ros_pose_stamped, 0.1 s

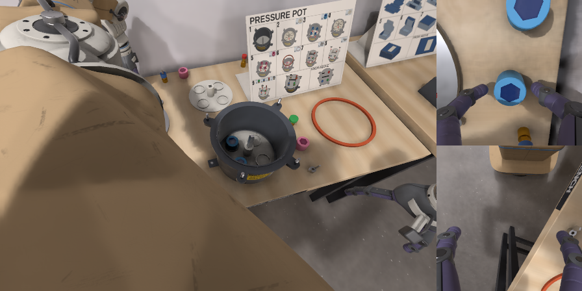R 398 -93 128, 0 0 -100, 0 100 0, 126, tips 0 -74 146, 0 74 147. L 138 752 28, 0 0 -100, 34 94 0, 58, tips 0 38 146, 0 -37 146. Base. Head 55 60. Camera 58 58 583, 29 41 -87, 82 -57 0
right_pose: {position: {x: 0.3983, y: -0.0933, z: 0.1279}, orientation: {x: 0.000, y: -1.000, z: 0.001, w: 0.001}}
right_gripper: {position: 0.1261}
right_thumb: {thumb_x: 0.0000, thumb_y: -0.0744, thumb_z: 0.1461}
right_index: {index_x: 0.0000, index_y: 0.0736, index_z: 0.1467}
left_pose: {position: {x: 0.1377, y: 0.7515, z: 0.0279}, orientation: {x: -0.171, y: -0.985, z: 0.001, w: 0.000}}
left_gripper: {position: 0.0578}
left_thumb: {thumb_x: 0.0000, thumb_y: 0.0377, thumb_z: 0.1463}
left_index: {index_x: 0.0000, index_y: -0.0367, index_z: 0.1465}
base: {forward: 0.0000, left: 0.0000, turn_left: 0.000}
head: {pan: 0.959, tilt: 1.046}

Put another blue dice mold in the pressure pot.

right_pose: {position: {x: 0.3984, y: -0.0932, z: 0.1278}, orientation: {x: 0.000, y: -1.000, z: 0.000, w: 0.000}}
left_pose: {position: {x: 0.1378, y: 0.7516, z: 0.0279}, orientation: {x: -0.171, y: -0.985, z: 0.001, w: 0.000}}
left_gripper: {position: 0.0517}
left_thumb: {thumb_x: 0.0000, thumb_y: 0.0327, thumb_z: 0.1463}
left_index: {index_x: 0.0000, index_y: -0.0317, index_z: 0.1465}
base: {forward: 0.0000, left: 0.0001, turn_left: 0.000}
